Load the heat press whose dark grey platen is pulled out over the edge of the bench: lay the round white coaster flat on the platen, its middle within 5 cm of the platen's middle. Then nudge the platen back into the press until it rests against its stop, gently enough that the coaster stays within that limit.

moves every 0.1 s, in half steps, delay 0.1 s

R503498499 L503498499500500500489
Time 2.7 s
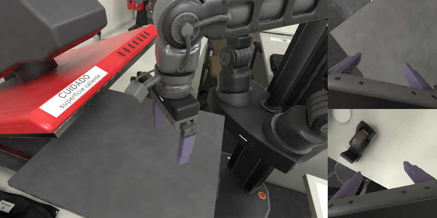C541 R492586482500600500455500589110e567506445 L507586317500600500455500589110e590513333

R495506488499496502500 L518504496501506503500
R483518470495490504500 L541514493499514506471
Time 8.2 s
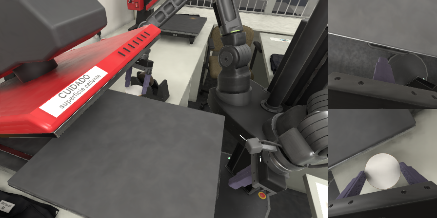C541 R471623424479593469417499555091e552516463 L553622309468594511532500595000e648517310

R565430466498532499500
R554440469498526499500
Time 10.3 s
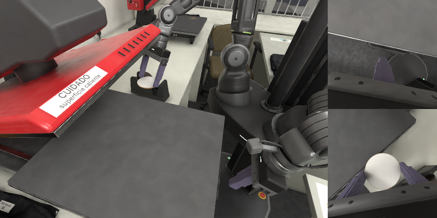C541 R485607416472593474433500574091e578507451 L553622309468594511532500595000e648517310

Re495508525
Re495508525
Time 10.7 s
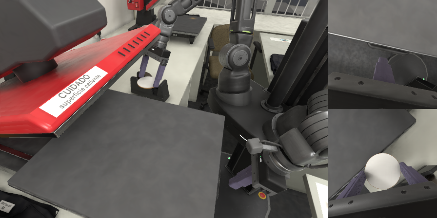C541 R485607416472593474433500574091e577508457 L553622309468594511532500595000e648517310

Re496510523
Re495510525
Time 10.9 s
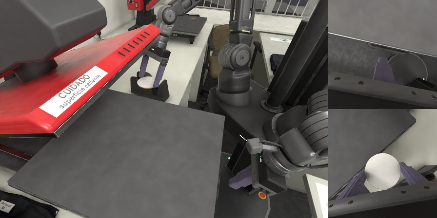C541 R486607416472593474433500574091e577509460 L553622309468594511532500595000e648517310

Re493510524
R514500487500504500500
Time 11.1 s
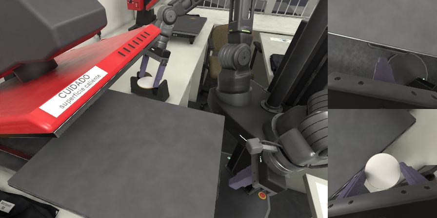C541 R486607416472593474433500574091e577510462 L553622309468594511532500595000e648517310

R532500468500512500500
R547500444500520500500e517502503
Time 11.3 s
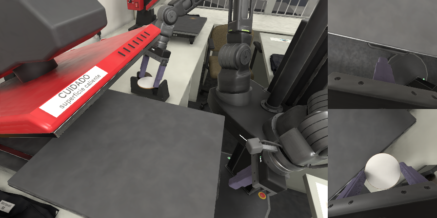C541 R487607415472593475434500575091e577511464 L553622309468594511532500595000e648517310

R556498424500524500500
R554500411501526498500
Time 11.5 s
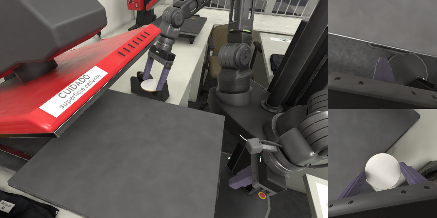C541 R491607409470593477440500580091e579511464 L553622309468594511532500595000e648517310

R544500405499528497500
R527500398498528499500
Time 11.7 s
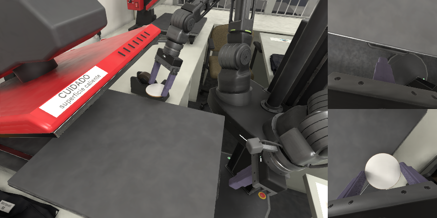C541 R497607399468593481448499585091e578510462 L553622309468594511532500595000e648517310

R512500392497528501500
R496502392498528499500
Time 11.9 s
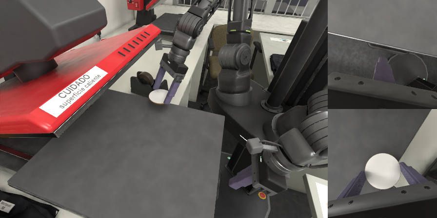C541 R501607388466593485457499590091e573509457 L553622309468594511532500595000e648517310

R483502396498528499500
R468504402497528501500
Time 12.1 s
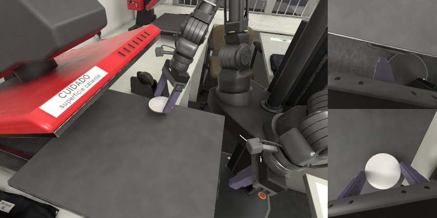C541 R500607376465593489467499594091e562508450 L553622309468594511532500595000e648517310

R455502404497528501500
R448502409499528502500e432528404
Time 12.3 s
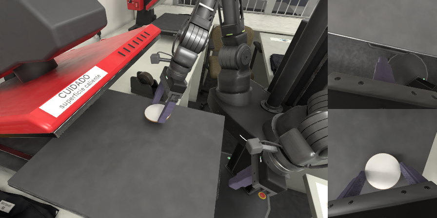C541 R497608365464593492478499597091e552510441 L553622309468594511532500595000e648517310

R445504414499526502500
R452514430498524503500
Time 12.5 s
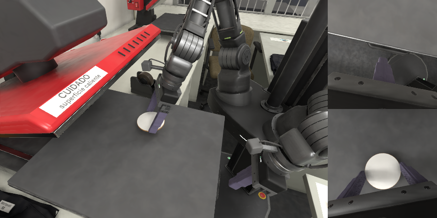C541 R491608354464593496489499599091e543513430 L553622309468594511532500595000e649517310

R459530450498520503500
R473536471499514502500
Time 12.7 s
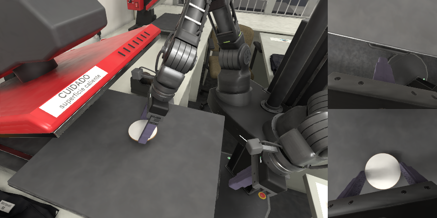C541 R486610345463593500498499600091e538517420 L553623309468594511531500595000e649517310

R487530490497508501500
R496518503497504501500
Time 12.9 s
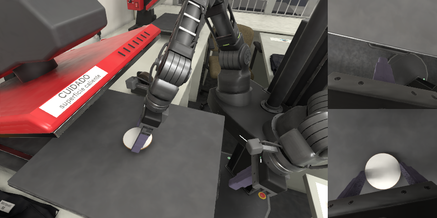C541 R482614341463593502504499600091e535521414 L553622309468594511532500595000e649517310

R499506506
R500500504
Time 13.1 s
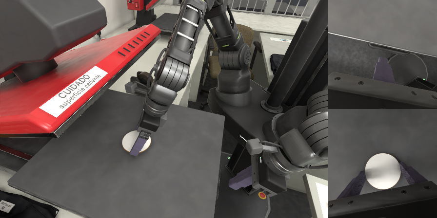C541 R482616341463593502506500600091e534521413 L553622309468594511532500595000e649517310

hold
hold
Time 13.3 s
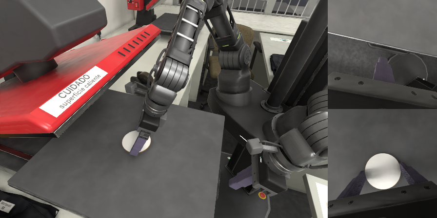C541 R481617341463593502506500600091e534521414 L553622309468594511532500595000e649517310

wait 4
R501498503500500500519
hold
hold
R501500503
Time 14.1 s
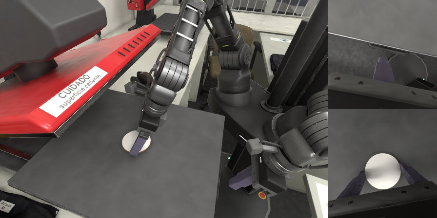C541 R481617342463593502506500600091e534521414 L553622309468594511532500595000e649517310

hold
hold
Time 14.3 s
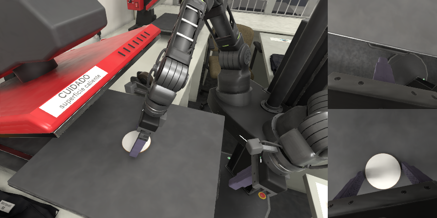C541 R481617342463593502506500600106e534521414 L553622309468594511532500595000e649517310

hold
hold
R503492502
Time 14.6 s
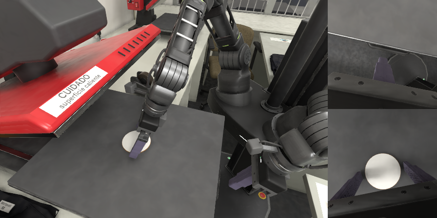C541 R481617342463593502506500600110e534521414 L553622309468594511532500595000e649517310

R511470501
R523446504
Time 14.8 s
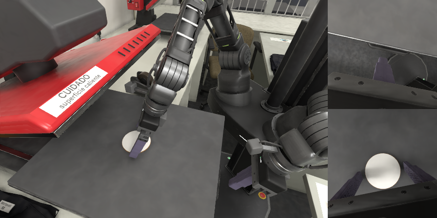C541 R482616342463593502506500600110e534521414 L553623309468594511532500595000e649517310

R537430521
R548430545
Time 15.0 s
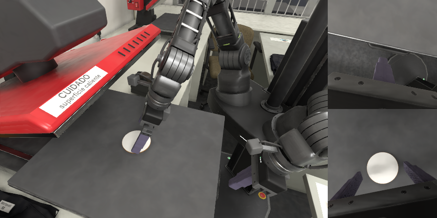C541 R485609342463593502506500600110e537519416 L553623309468594511532500595000e649517310

R553452569
R551476584
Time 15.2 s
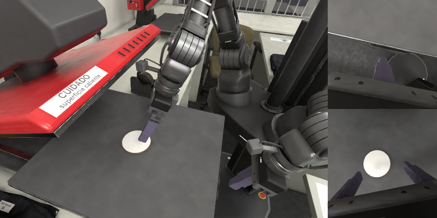C541 R490601348462593501506501600110e541515421 L553622309468594511532500595000e649517310

R549488592
R550492595
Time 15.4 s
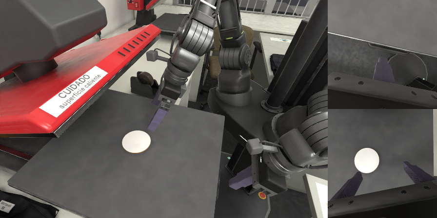C541 R496600357462593501505501600110e547511430 L553622309468594511532500595000e649517310

R550492595
R550490595
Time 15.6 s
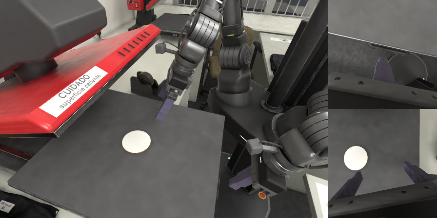C541 R501599367462593501505501600110e554509439 L553622309468594511532500595000e648517310

R551490593
R550490587
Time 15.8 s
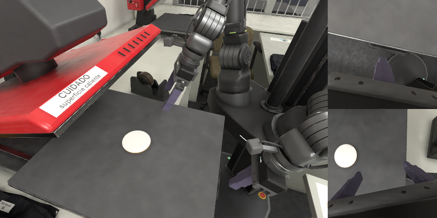C541 R507598377462593501505501600110e562508448 L553622309468594511532500595000e648517310

R540492568
R526496544
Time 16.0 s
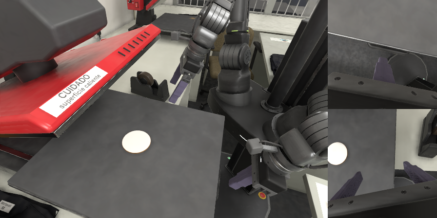C541 R512596386462593501505501600110e571509457 L553622309468594511532500595000e648517310

R512500523
hold
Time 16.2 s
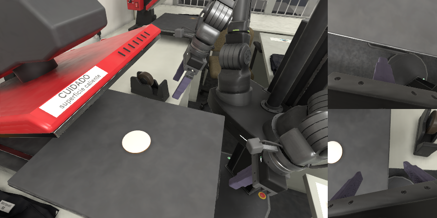C541 R514596390462593501506501600110e576510461 L554622309468594511532500595000e648517310

hold
hold
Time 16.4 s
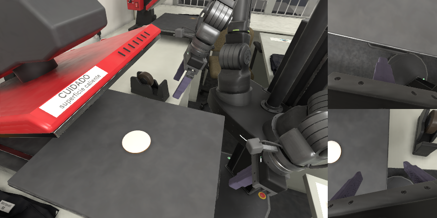C541 R515596390463593502506500600110e577510462 L553622309468594511532500595000e648517310

hold
hold
R500498500
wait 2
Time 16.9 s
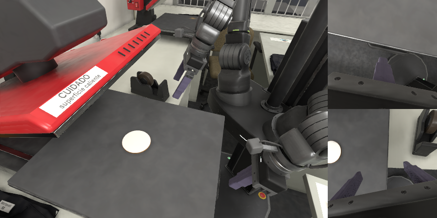C541 R514596390463593502506500600110e576510461 L553622309468594511532500595000e648517310

R500500500 L499500502
L487500507
L475500509
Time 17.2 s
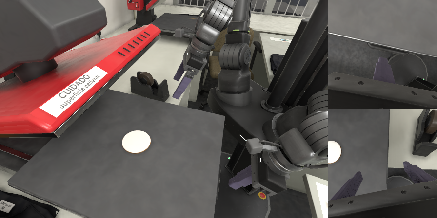C541 R514596390463593502506500600110e576510461 L553623309468594511532500595000e648517310

L469500510
L466500511499500502500
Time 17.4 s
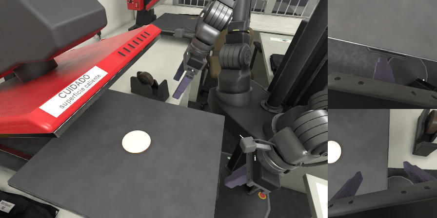C541 R514596390463593502506500600110e576510461 L550623310468594511532500595000e644515310

L464500512
L461498512
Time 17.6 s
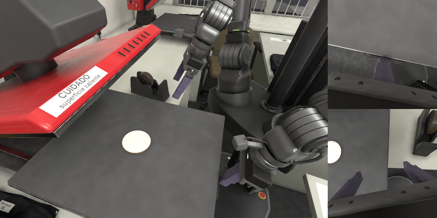C541 R514596390463593502506500600110e576510461 L546623311468594511532500595000e640513311

L445496517
L430496523
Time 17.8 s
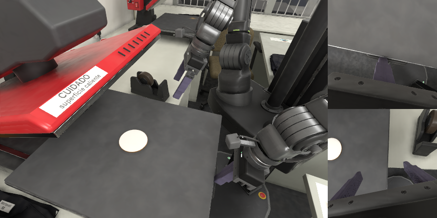C541 R515596390463593502506500600110e576510461 L542623313468594511531500595000e634511313

R498500503500500500500 L425496524
R499500502 L425496524
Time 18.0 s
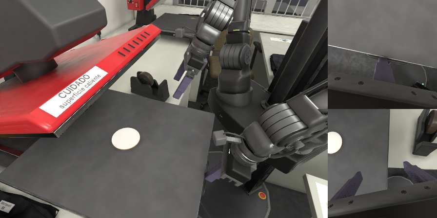C541 R515596390463593502506500600110e576510461 L535623315468594511532500595000e625509318

L426496525
L426496525
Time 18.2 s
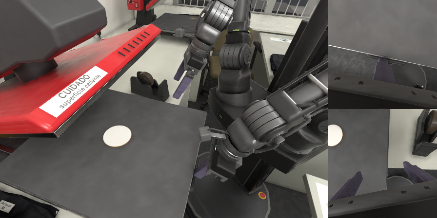C541 R515596390463593502506500600110e576510461 L528623317469594511532500595000e617508323

R499500502 L426496525
L425496527
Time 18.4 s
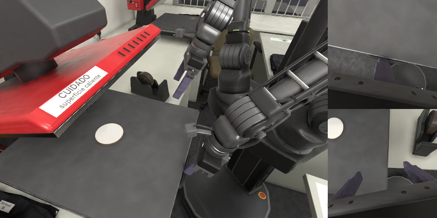C541 R515596390463593502506500600110e576510461 L520623320469594511532500595000e609508326

L425496527
L425496527
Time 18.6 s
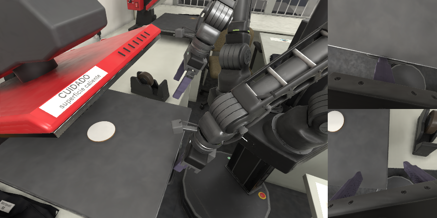C541 R515596390463593502506500600110e576510461 L513623322469594510531500595000e602509329

L431496525
L437496522
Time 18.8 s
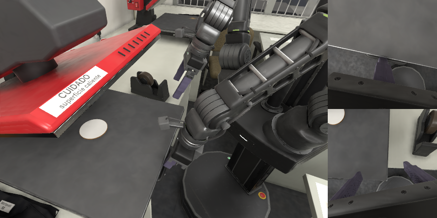C541 R514596390463593502506500600110e576510461 L505623325469594510531500595000e596510332

L453496517
L467496514e478508515
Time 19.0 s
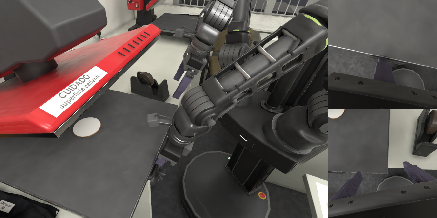C541 R514596390463593502506500600110e576510461 L499623327468594510531500595000e591512334

L475494511
L478494511
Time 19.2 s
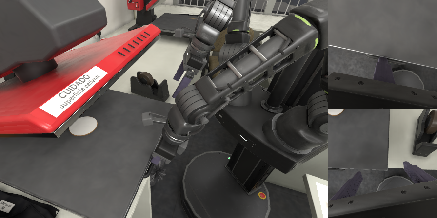C541 R514596390463593502506500600110e576510461 L497623327468594510531500595000e589513335

L481494510
L482496508
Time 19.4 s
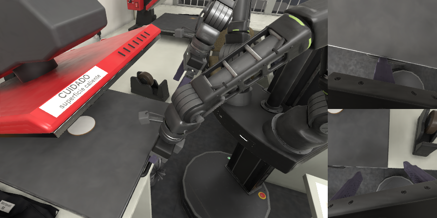C541 R514596390463593502506500600110e576510461 L495623328468594510531500595000e587514336

L487496507
hold
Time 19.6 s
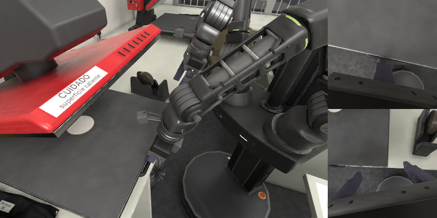C541 R515596390463593502506500600110e576510461 L494623328469594510531500595000e586515337

hold
L504496500501500503528
L519494495501500503540
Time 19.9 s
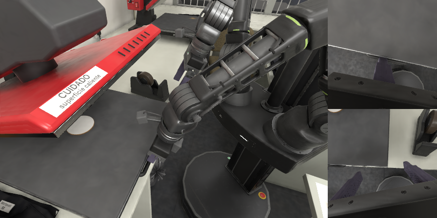C541 R515596390463593502506500600110e576510461 L494623328469594510531500595000e586515337

L542492487501500503540
L556486481501500503540
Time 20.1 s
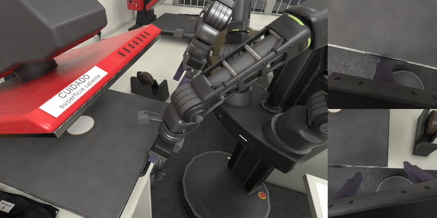C541 R514596390463593502506500600110e576510461 L495623328468594510531500595000e588514336

L562476480500500500540
L561466481501500498540
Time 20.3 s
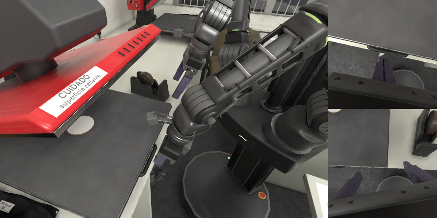C541 R514596390463593502506500600110e576510461 L501621326467594511531500595006e593511334

L552462485501500498540
L541462489498500499540
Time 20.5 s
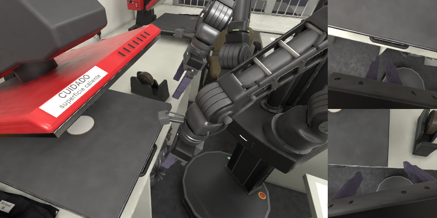C541 R514596390463593502506500600110e576510461 L508618324467594511531500595024e600509331

L530472492498500499540
L522482494501500498540
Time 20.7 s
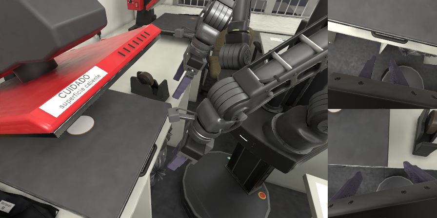C541 R514596390463593502506500600110e576510461 L512614322467594510531500595042e607508329

L511490497501500498540
L504496500500500500540
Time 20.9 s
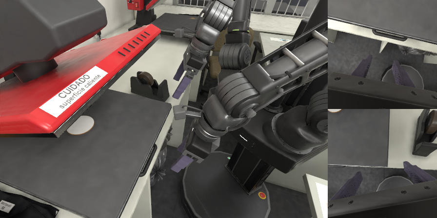C541 R514596390463593502506500600110e576510461 L515612322467594511531500595060e610507328

L502498501500500500540
L502500501500500500532
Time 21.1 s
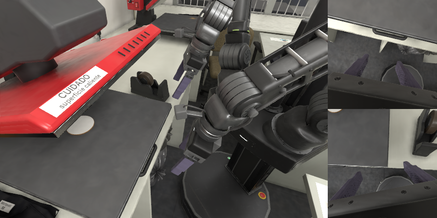C541 R514596390463593502506500600110e576510461 L515611322467594511531500595078e610507328

hold
hold
